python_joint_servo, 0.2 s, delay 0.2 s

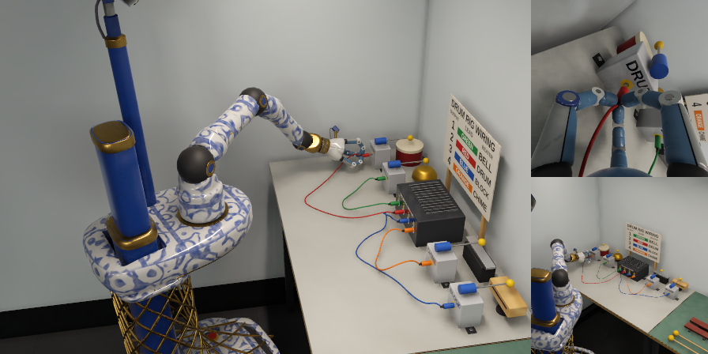R joints -31 74 -14 71 76 -41 28, 779 112 44, 84 -40 -37, -20 -86 47, 8, tips 0 -12 132, 10 6 131, -12 5 133. Torso joints 536. Base. Camera -485 -1413 1188, 41 75 -53, 86 -51 -6
arm.servo_j([-0.538, 1.293, -0.241, 1.243, 1.321, -0.707, 0.494])
arm.gripper.move(0.008)
arm.move_thumb(0.000, -0.012, 0.132)
arm.move_index(0.010, 0.006, 0.131)
arm.move_middle(-0.012, 0.005, 0.133)
torso.move(0.536)
base.move(0.000, 0.000, 0.000)

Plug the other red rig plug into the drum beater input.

arm.servo_j([-0.501, 1.325, -0.241, 1.166, 1.337, -0.682, 0.444])
arm.gripper.move(0.000)
arm.move_thumb(0.000, -0.003, 0.127)
arm.move_index(-0.001, 0.000, 0.124)
arm.move_middle(0.002, -0.001, 0.123)
base.move(0.000, 0.000, 0.001)
